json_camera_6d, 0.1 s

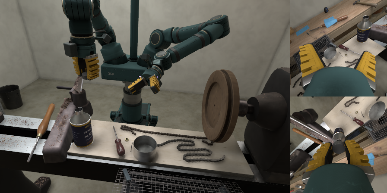R -192 -77 558, -5 86 50, 83 32 -46, 27. L -17 -19 639, -49 71 -51, -71 1 70, 87. Camera 517, 6 -86 -50
{"right": {"position": [-0.192, -0.077, 0.558], "rotation": [0.558, -0.392, 0.731, 0.828, 0.321, -0.460], "gripper": 0.027}, "left": {"position": [-0.017, -0.019, 0.639], "rotation": [-0.500, -0.707, -0.499, -0.713, 0.009, 0.702], "gripper": 0.087}}

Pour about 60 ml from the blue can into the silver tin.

{"right": {"position": [-0.210, -0.066, 0.541], "rotation": [0.417, -0.439, 0.796, 0.907, 0.253, -0.336], "gripper": 0.004}, "left": {"position": [-0.044, -0.004, 0.644], "rotation": [-0.349, -0.770, -0.534, -0.787, -0.068, 0.613], "gripper": 0.087}}
